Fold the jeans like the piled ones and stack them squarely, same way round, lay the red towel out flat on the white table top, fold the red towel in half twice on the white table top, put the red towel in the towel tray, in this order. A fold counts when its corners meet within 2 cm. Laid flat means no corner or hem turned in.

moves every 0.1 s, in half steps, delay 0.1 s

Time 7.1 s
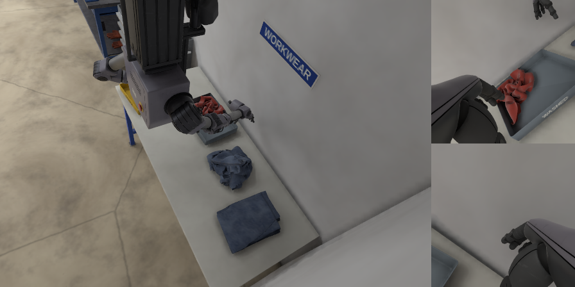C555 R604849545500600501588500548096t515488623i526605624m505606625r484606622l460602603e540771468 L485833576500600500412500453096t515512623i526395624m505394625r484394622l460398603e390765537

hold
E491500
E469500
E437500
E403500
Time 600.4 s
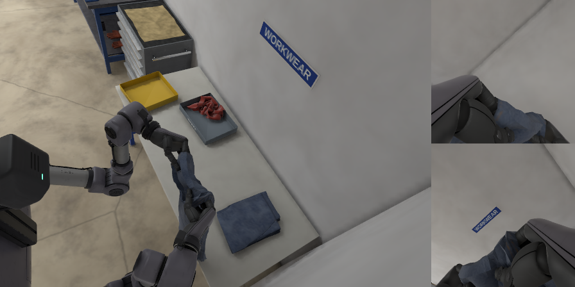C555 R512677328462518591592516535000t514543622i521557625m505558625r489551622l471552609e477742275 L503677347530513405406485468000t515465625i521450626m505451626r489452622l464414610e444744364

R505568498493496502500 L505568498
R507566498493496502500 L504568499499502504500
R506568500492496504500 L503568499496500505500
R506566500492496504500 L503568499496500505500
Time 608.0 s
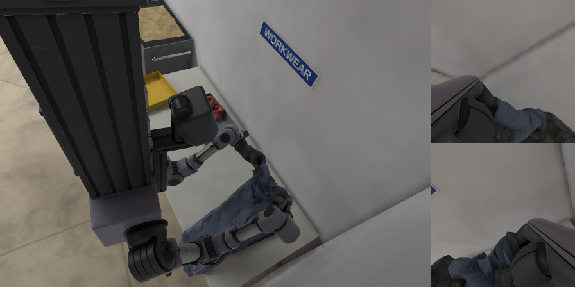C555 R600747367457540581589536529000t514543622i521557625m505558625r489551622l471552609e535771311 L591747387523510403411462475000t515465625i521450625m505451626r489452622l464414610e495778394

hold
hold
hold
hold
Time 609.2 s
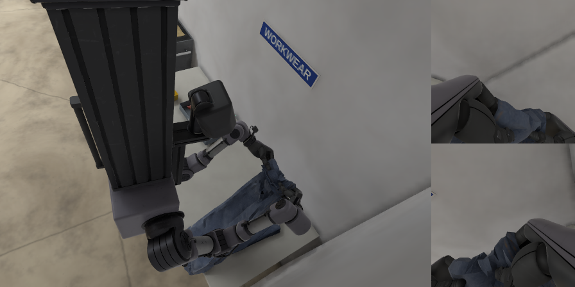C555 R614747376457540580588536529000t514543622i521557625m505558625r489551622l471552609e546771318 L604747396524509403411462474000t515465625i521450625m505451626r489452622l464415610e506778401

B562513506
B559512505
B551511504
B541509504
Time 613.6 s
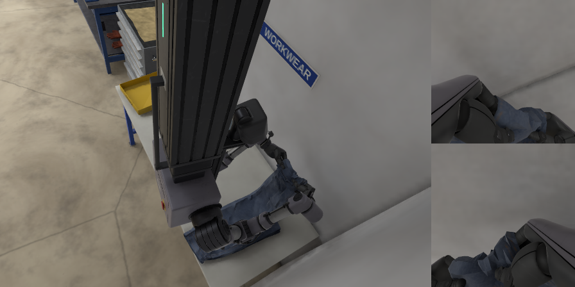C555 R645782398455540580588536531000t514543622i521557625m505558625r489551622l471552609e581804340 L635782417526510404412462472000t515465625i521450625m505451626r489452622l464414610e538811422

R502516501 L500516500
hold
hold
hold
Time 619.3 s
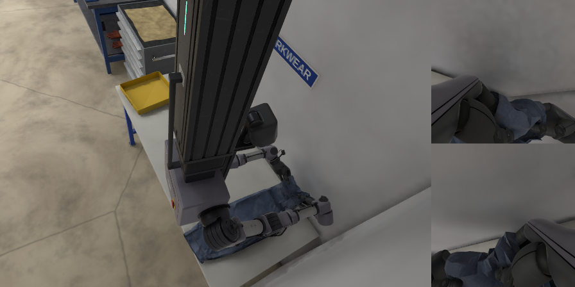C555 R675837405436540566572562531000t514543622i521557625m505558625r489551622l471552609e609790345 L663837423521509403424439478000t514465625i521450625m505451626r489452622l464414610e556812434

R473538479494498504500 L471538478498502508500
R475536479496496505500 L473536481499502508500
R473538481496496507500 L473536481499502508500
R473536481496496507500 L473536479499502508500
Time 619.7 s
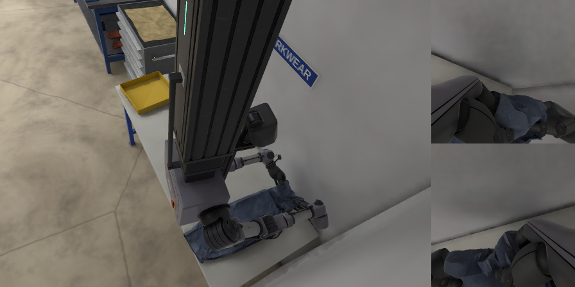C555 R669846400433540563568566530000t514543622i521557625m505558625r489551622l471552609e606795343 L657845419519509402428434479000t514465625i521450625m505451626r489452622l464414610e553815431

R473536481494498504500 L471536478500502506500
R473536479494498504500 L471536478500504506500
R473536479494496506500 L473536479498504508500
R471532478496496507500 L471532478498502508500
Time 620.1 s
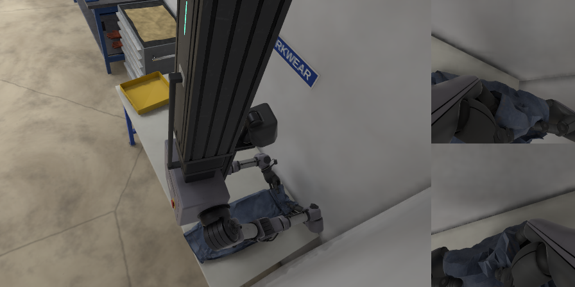C555 R663853396431539560565570529000t514543622i521557625m505558625r489551622l471552609e602799342 L651853415517510402431431481000t514465625i521450625m505451626r489452622l464414610e549817428

R468528477496498507500 L468528477499502508500
R464528476496498507500 L462528473499502510500
R464528476496496507500 L464528474499502510500
R466526476496496507500 L466526474499504508500
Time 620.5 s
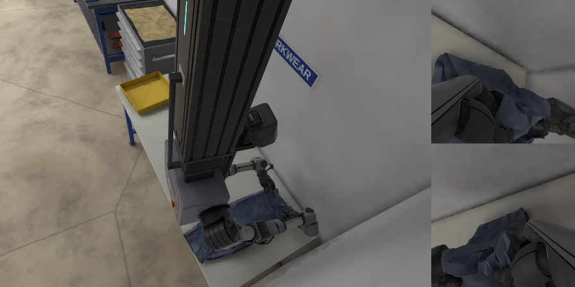C555 R656860391428538558561574528000t514543622i521557625m505558625r489551622l471552609e598804339 L644859410515510402435426483000t514465625i521450625m505451626r489452622l464414610e544819424

R466526476495498509500 L466526476499504508500
R465526478495498509500 L466526476499502508500
R465528478496496507500 L464526476499502508500
R466526476496496507500 L464526476499504508500
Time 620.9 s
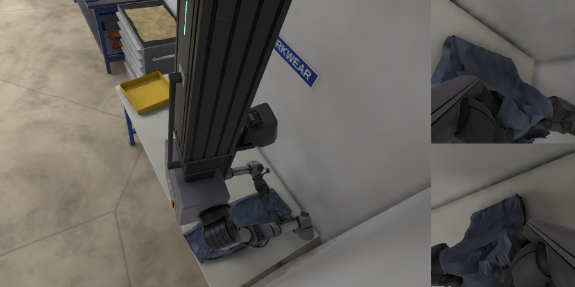C555 R649865386424535555556579526000t514543622i521557625m505558625r489551622l471552609e593808337 L637865405513510401439422484000t514465625i521450625m505451626r489452622l464414610e540821420

R469524477496498507500 L467524479498504508500
R481514487 L480514485498502506500
R493506496 L492506493
hold
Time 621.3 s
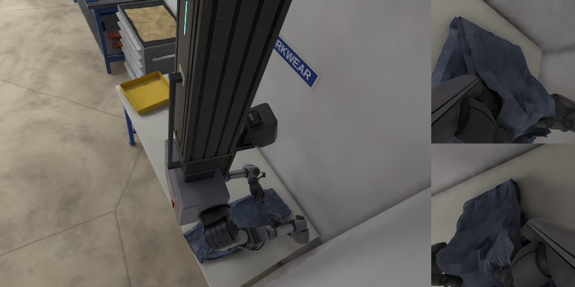C555 R642870382422534553552582525000t514543622i521557625m505558625r489551622l471552609e589811335 L630869400510510401443419486000t514465625i521450625m505451626r489452622l464414610e536822417

hold
hold
hold
R498510499496498505500 L495506503499500504500
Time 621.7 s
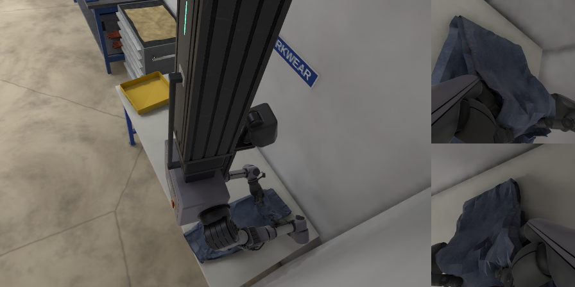C555 R643870382422534553552582525000t514543622i521557625m505558625r489551622l471552609e590811335 L630869400510510401443419486000t514465625i521450625m505451626r489452622l464414610e536822417

R497520497494498511500 L490514505500502506500
R496524499494498513500 L487518506499504508500
R495524496494498513500 L487518506499504508500
R495524496492498512500m500488495 L487518506499502508500
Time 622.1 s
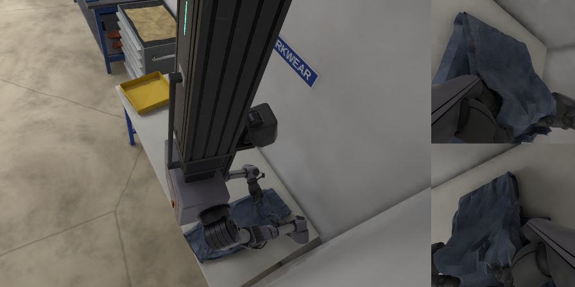C555 R642873382420530551547585523000t514543622i521557625m505558625r489551622l471552609e594808336 L629872401509510401446417487000t514465625i521450625m505451626r489452622l464414610e536822418

R495522496492498512500 L487518506499502508500
L490512505
R501504496t506530484i498481492l500499500 L496504505501502503500
hold
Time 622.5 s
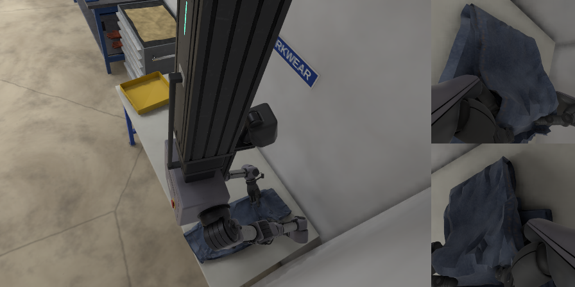C555 R640877382417525549539590520000t514543623i521556625m505558626r489551622l471552609e601801339 L627875401507510401450414488000t514465625i521450625m505451626r489452622l464415610e537822419

Rr500499500
R500500500500500500500t506531483i498480491m500488494 L500500500500500500500
L500500500
hold
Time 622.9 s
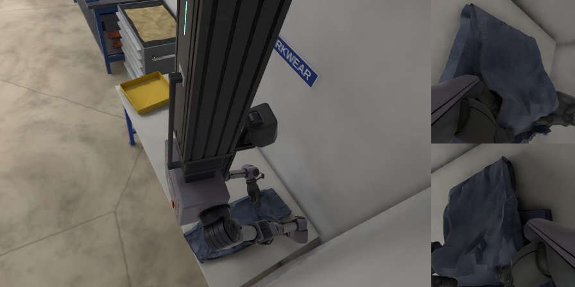C555 R640878382417525549539590520000t514542623i521556625m505558626r489551622l471551609e601801339 L627875401507510401451414488000t514465625i521450625m505451626r489452622l464415610e537822419

hold
hold
hold
R500500500 L500500500
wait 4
Rt505525488i499485494m500491496r500502500l499503500 Lt505468485i499517492m500508495r500498500l500501500
Rt503505497i500499498m500501498r499511500l498511501 Lt502487495i500499499m500493499r499490500l501505500
Rt502485501i501512500m500511499r499516501l497515501 Lt501507499i501484500m500482499r498481500l502510499
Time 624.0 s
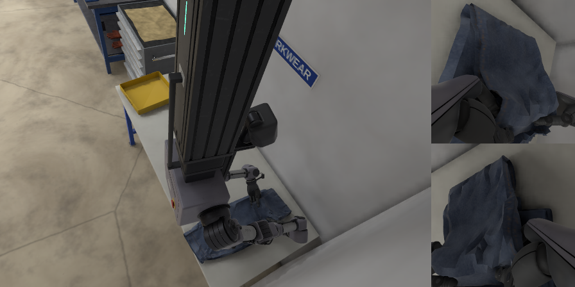C555 R640878382417525549539590520000t514542623i521556625m505558626r489551622l471552609e601801339 L627875401507510401451414488000t514465625i521450626m505451626r489451622l464416611e537822419

Rt501480501i501515500m500513499r498517500l497516500 Lt501513500i502481500r498481500l502509498
Rt501478502i501515500m500511500r499511499 Lt501517501i502481499m500485500r499488499l502508498
Rt500490501i501506500m500505500 Lt500509500i501487498m500492500r499494499l500501499
Rt500498500i500501500m500501500 Lt500502500i500495499m500496500
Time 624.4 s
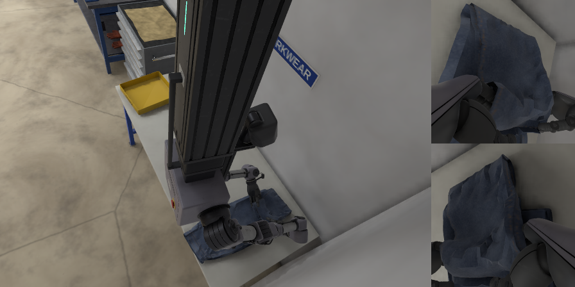C555 R640878382417525549539590520031t515524624i523570625m505570625r487569622l467570610e601801339 L627875401507510401451414488028t515475624i522431626m505432625r487431622l467429610e537822419

Li500501500
Ri500499500l500501500 Li500503501
Li500503501
hold
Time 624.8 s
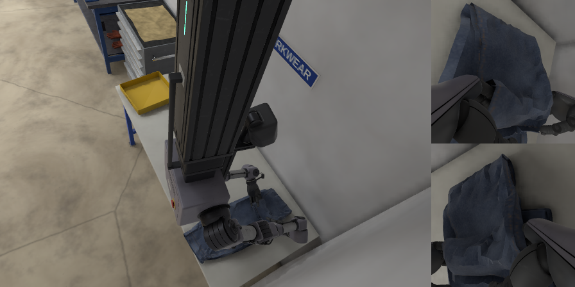C555 R640878382417525549539590520034t515522624i523571625m505571625r487571621l467571610e601801339 L627875401507510401451414488034t515477624i523427625m505428625r487429621l467428610e537822419

hold
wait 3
R501498490497494495500 L488500511
R505498478497488491500 L477500520
R504498476495486488500 L472502522
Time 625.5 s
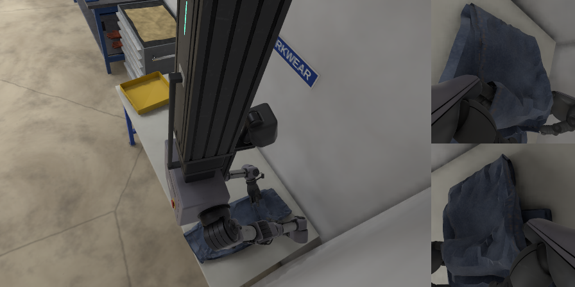C555 R640877381416527548540589520034t515522624i523571625m505571625r487571621l467572610e600802339 L626875402507510401451414488033t515477624i523429626m505428625r487429621l467428610e536822420

R503496478496486486500 L477500520
R502496480496486486500 L479498520
R500498479497486489500 L477498520
R502498480497486489500 L479498520
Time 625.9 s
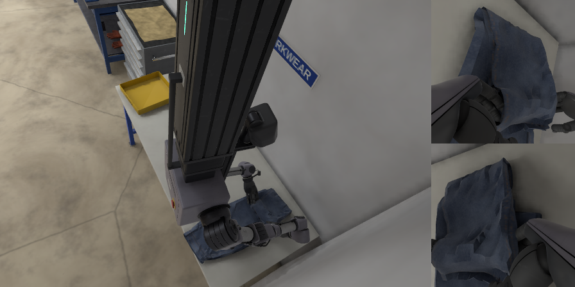C555 R641877376415536538546586521034t515522624i523571625m505571625r487571621l467572610e597805338 L621875406507510401451414488033t515477624i523429626m505428625r487429621l467428610e531824422

R502498480497486489500 L477500518
R500498479495484488500 L477500520
R499500479495484488500 L477500520
R500498479496486486500 L477498520
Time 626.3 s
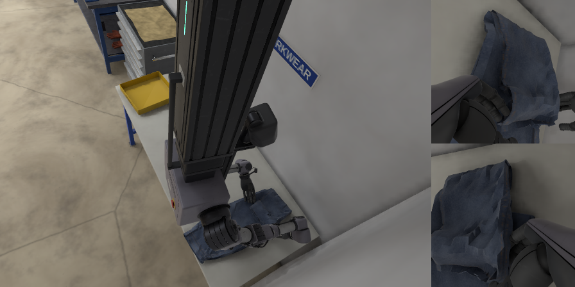C555 R641877371415544528551582525034t515522624i523571625m505571625r487571621l467572610e594807337 L616875411507510401451414488033t515477624i523429626m505428625r487429621l467428610e527825425

R500498481497488489500 L479498518
R500498487498492493500 L487500513
hold
hold
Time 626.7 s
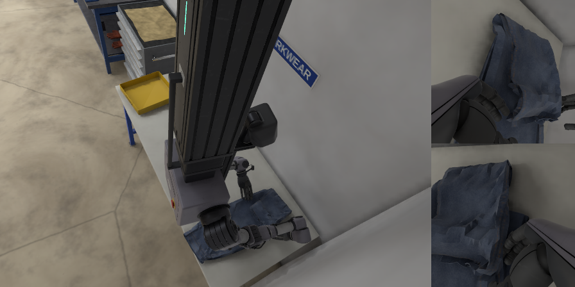C555 R641877367417552520555579527034t515522624i523571625m505571625r487571621l467572610e591810336 L612874414507510401451414488033t515477624i523429626m505428625r487429621l467428610e523826427

hold
hold
hold
R490500492501498496500
R480500483500496494500
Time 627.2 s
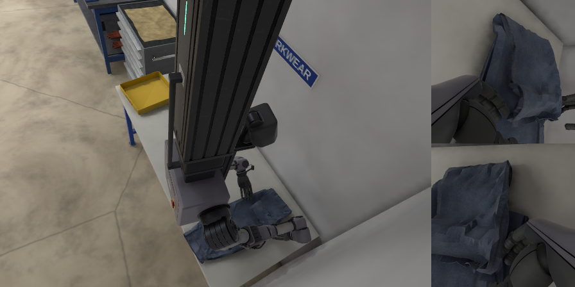C555 R641877367417552520555579527034t515522624i523571625m505571625r487571621l467572610e591810336 L612874414507510401451414488033t515477624i523429626m505428625r487429621l467428610e523826428

R472502476501496492500
R476500477501496492500
R476500477501496492500
R478500478500496494500
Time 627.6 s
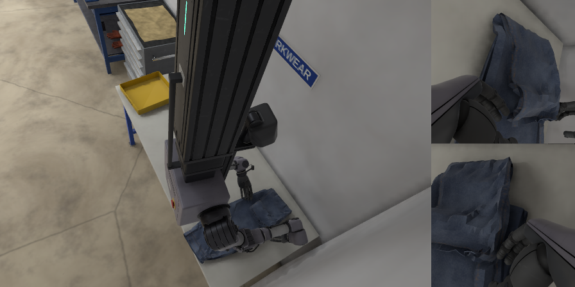C555 R637877363419556518559575529034t515522624i523571625m505571625r487571621l467572610e583816333 L612874414507510401451414488033t515477624i523429626m505428625r487429621l467428610e523826428

R476500477500496494500
R478500478502496492500
R478500478502496492500
R477500480500498494500
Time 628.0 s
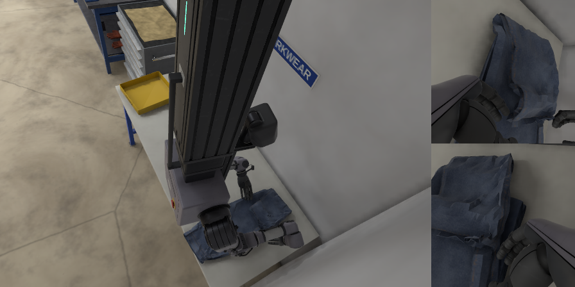C555 R632877358422561516563571531034t515522624i523571625m505571625r487571621l467572610e575820329 L612874414507510401451414488033t515477624i523429626m505428625r487429621l467428610e523826428

R485500487499498496500
hold
hold
hold
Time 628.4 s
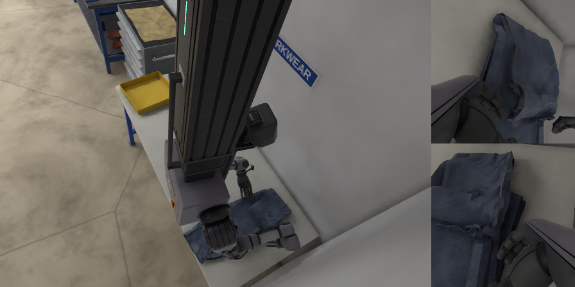C555 R629877355424564515565569532034t515522624i523571625m505571625r487571621l467572610e570822327 L612874414507510401451414488033t515477624i523429626m505428625r487429621l467428610e523826428

hold
R498480508509502492500t500497500i500503500m500503500r500503500l499503500 L497482503506498487500t500502500i500498500m500499500r500498500l500498500
R497460516518504483500t500494500i501506500m500506500r499507500l499506500 L496464507511498474500t500506500i500495500m500495500r500495500l499495500
R493452516521504480500t500491500i501509500m500509500r499509500l498509500 L491456508513496466500t500509500i501492500m500492500r499491500l498492500
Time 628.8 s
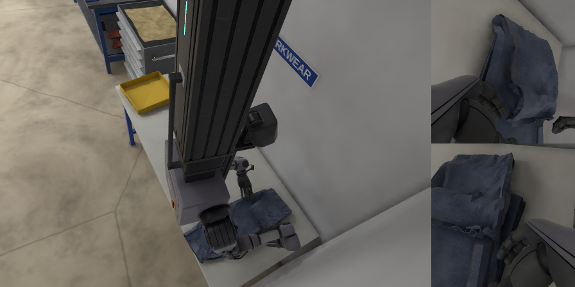C555 R629874357427566518568565534037t515521624i523573625m505573625r487573622l466574610e567823325 L612872415508513401445418485035t515478624i523428626m505428625r487428621l466427610e519826426

R493454516521502480500t500489500i501510500m500510500r499510500 L493456508513496466500t500510500i501490500m500490500r499490500l498493500
R495452515522502478500l499506500 L493454508513496466500t500508500i501492500m500492500r499492500l499494500
R495452515521504480500l499504500 L493456508511496468500m500495500l499495500
R494452517523504480500 L494456506511496468500
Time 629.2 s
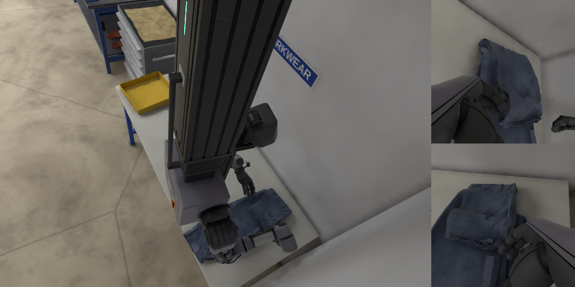C555 R629866360437573528576550541058t515511624i524583625m505583625r486583622l465582610e560825322 L611864416514519403430432477055t515488624i524418626m505418625r486417621l465419610e511827425

R494454519523502480500 L494458506512496468500
R494456517521502480500 L494460504515496467500t500501500
R495462515519500479500 L494466504514498469500
R498478514518496478500 L498480499518500472500
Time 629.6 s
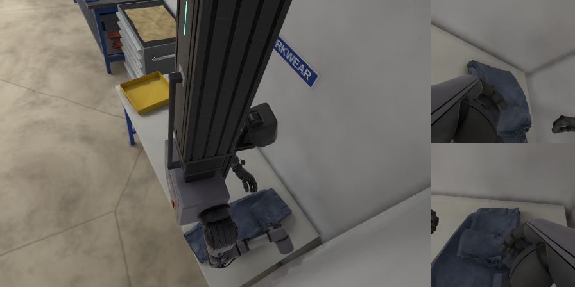C555 R628856364450576541584531546060t515509624i524584625m505584625r486584622l464585610e553826318 L610855418521524405417453470059t515490624i524416626m505416625r486416621l464415610e503826424

R499490515516494476500 L501490496523500474500
R498498512514492475500 L501496492525502476500
R496500511514492475500 L501498492525502475500
R498498512514492475500 L501498492525502475500
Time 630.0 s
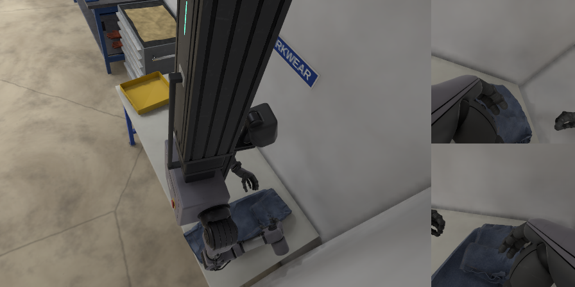C555 R628853367461579548585511552060t515509624i524584625m505584625r486584622l464585610e548826315 L610853417526534410410475465060t515491624i524416626m505416625r486416621l464415610e499826420

R498498512514492477500 L501496492525500476500
R498500512514492475500 L501496492525500476500
R496500511514492475500 L501496492525502475500
R497500510512492477500 L501496492525502476500
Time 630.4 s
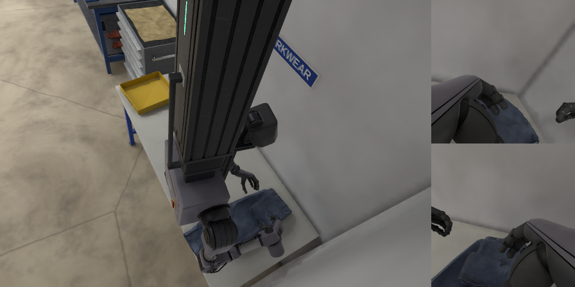C555 R628852370472580554582490557060t515509624i524584625m505584625r486584622l464585610e543826312 L610852416533544417407499463060t515491624i524416626m505416625r486416621l464415610e497825415

R499498510512492475500 L501498492525500476500
R498500512514492475500 L501498490525500476500
R498500512514492477500 L499498491525502476500
R498500512514490477500 L501498492525502476500
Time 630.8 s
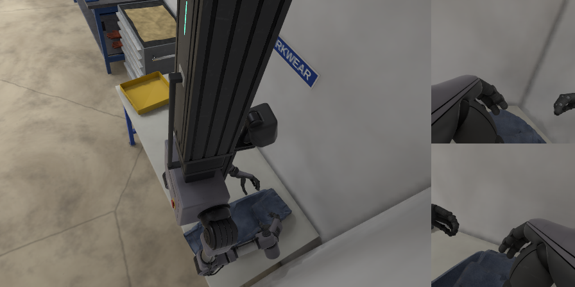C555 R628852373484579560574470560060t515509624i524584625m505584625r486584622l464585610e540826309 L611852415541552425409522466060t515491624i524416626m505416625r486416621l464415610e495824410

R498500512514490475500 L501498492525502475500
R499500510514492475500 L501498490525502475500
R499500510514492475500 L499498491525502475500
R499500510514492475500 L499498491525502475500
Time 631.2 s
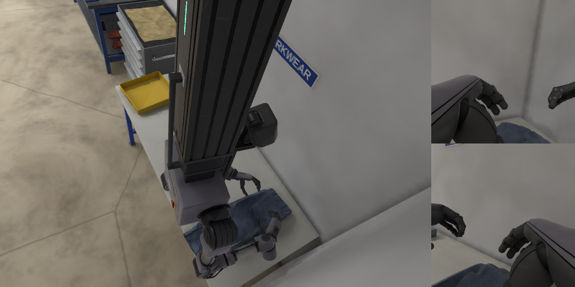C555 R628852376493575566563452561060t515509624i524584625m505584625r486584622l464585610e539826306 L611852413550557434414544473060t515491624i524416626m505416625r486416621l464415610e493823408

R499500510512492475500 L498500493525502476500
R499500510512492475500 L500500494525500476500
R498500512514490477500 L500498494525500476500
R498500512514490477500 L501498492525502475500
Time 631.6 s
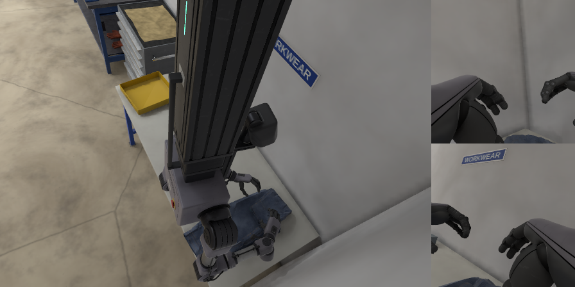C555 R628851378502569573549436559060t515509624i524584625m505584625r486584622l464585610e540825304 L611852412560558445424562484060t515491624i524416626m505416625r486416621l464415610e491823408

R500500513514490475500 L501500492525502475500
R500502513514490475500 L501502492525502475500
R499502510514492475500 L499500491525502475500
R499500510512492477500 L499498491525502476500
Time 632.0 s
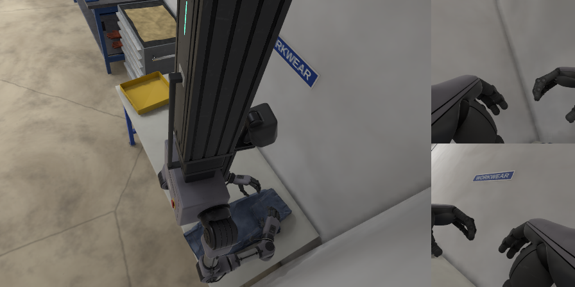C555 R628851381508560579533423555060t515509624i524584625m505584625r486584622l464585610e544825303 L612851410570556455436577497060t515491624i524416626m505416625r486416621l464415610e489823411

R498500512512490477500 L498500493526502477500
R500500513514490475500 L500500494527502475500
R503500511514492477500 L502500494525502476500
R500500506509496486500 L501500496513502485500
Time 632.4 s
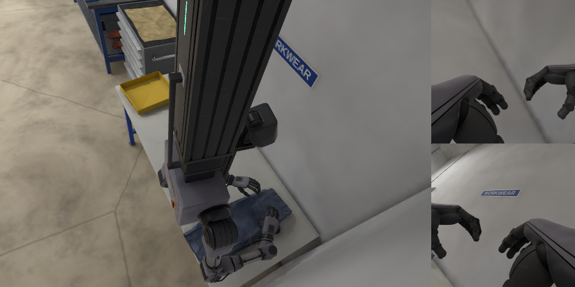C555 R628851384513550585514414549060t515509624i524584625m505584625r486584622l464585610e548825304 L612851409579550464451586513060t515491624i524416626m505416625r486416621l464415610e489823414

hold
hold
L500500500500500500500
hold
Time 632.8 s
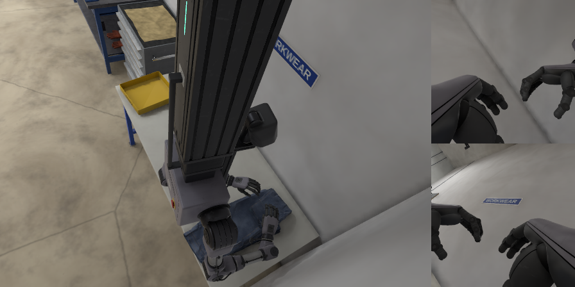C555 R628851385515546587508411546060t515509624i524584625m505584625r486584622l464585610e550825304 L612851409582547467457588519060t515491624i524416626m505416625r486416621l464415610e489824415

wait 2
B496499500
B488498500
B479496500
B470494499
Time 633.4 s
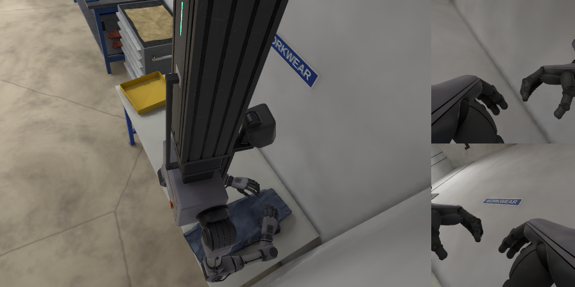C555 R626850383515546587508411546060t515509624i524584625m505584625r486584622l464585610e548825303 L610851407582547467457588519060t515491624i524416626m505416625r486416621l464415610e488824414

B462492499
B454490499
B447489500
B441488499
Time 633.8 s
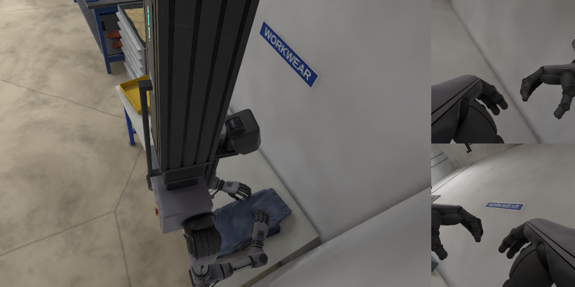C555 R611850375515546587508411546060t515509624i524584625m505584625r486584622l464585610e535825296 L595851399582547466457588519060t515491624i524416626m505416625r486416621l464415610e475824407

B438488499
B434487499
B430486499
B429486499
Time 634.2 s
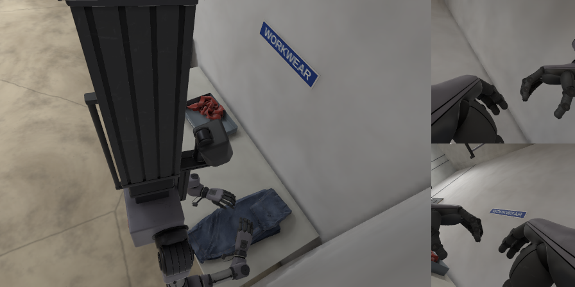C555 R587850361515546587508411546060t515509624i524584625m505584625r486584622l464585610e512825283 L571851386582547466457588519060t515491624i524416626m505416625r486416621l464415610e451824394

B429486499
B429486499
B432486499
B433486499
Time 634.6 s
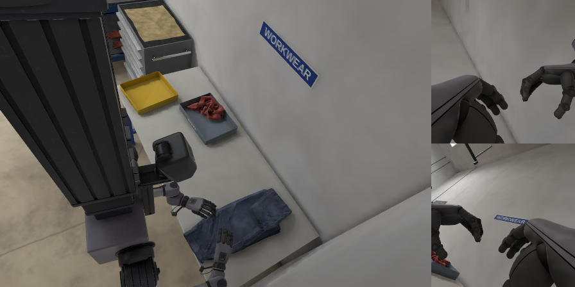C555 R560851346515546587508411546060t515509624i524584625m505584625r486584622l464585610e485825269 L544851371582547466457588519060t515491624i524416626m505416625r486416621l464415610e425824380

B438487499
B443488499
B449490499
B455491499
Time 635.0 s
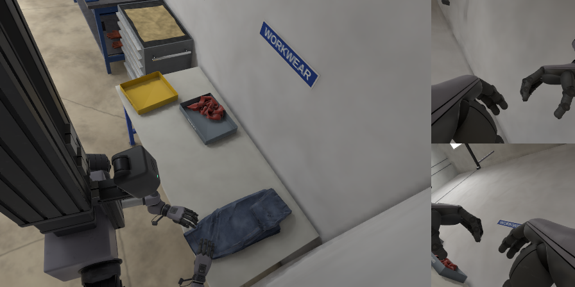C555 R537851333516546587509411546060t515509624i524584625m505584625r486584622l464585610e461825255 L521851358581547466457588519060t515491624i524416626m505416625r486416621l464415610e401824367

R502500501 B463492500
B471494500
B479496500
B489498499
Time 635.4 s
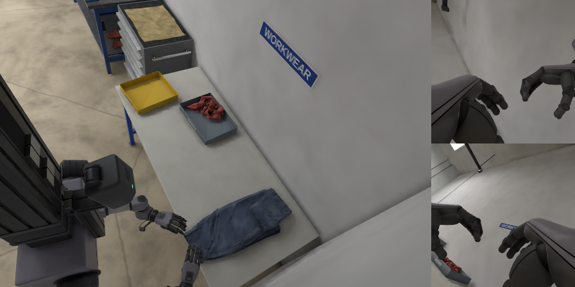C555 R523851326516546587509411546060t515509624i524584625m505584625r486584622l464585610e446825247 L508851350581547466457588519060t515491624i524416626m505416625r486416621l464415610e386824359

hold
hold
hold
hold
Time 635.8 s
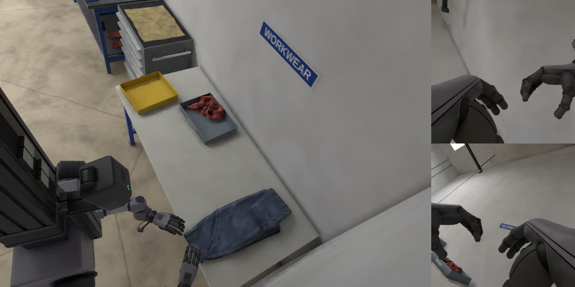C555 R522851325516546587509411546060t515509624i524584625m505584625r486584622l464585610e443825246 L507851350581547466457588519060t515491624i524416626m505416625r486416621l464415610e384824357

hold
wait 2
R500506500e500506500 L500506500e500506500
R500520500e500520500 L500520500e500520500
R500534500e500536500 L500534500e500536500
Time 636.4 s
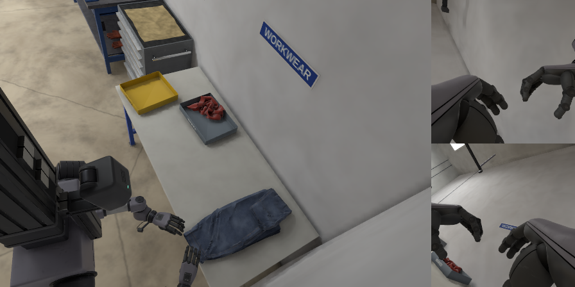C555 R522851325516546587509411546060t515509624i524584625m505584625r486584622l464585610e443825246 L506852350581547465457588519060t515491624i524416626m505416625r486416621l464415610e384824357

R500548500e502544501 L500548500e501544503
R500552500e503544503 L500554500e503544505
R500552500e503542503 L500552500e503544503
R500544500e500542500 L500542500e500542500
